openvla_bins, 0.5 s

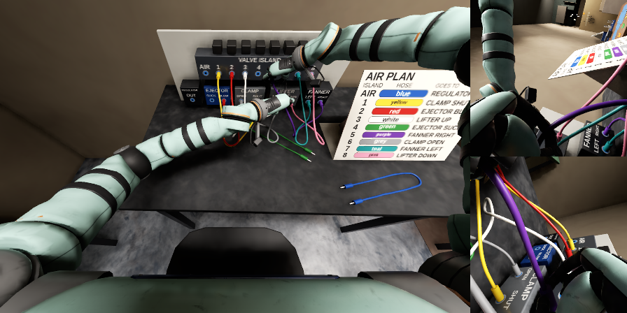R 133 -270 575, -7 7 99, -100 -6 -7, 4, tips 14 27 90, 15 48 91, 6 38 53. L 163 -164 507, 48 -21 85, -73 44 52, 0, tips 15 -35 91, 16 -39 91, 5 -38 52. Base. Head 0 52. Camera 521, 0 -52 -85

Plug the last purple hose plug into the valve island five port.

128 121 135 128 128 128 0 128 129 128 128 128 128 128 128 128 128 121 137 128 128 128 1 128 128 128 128 128 128 128 128 128 128 128 128 128 128
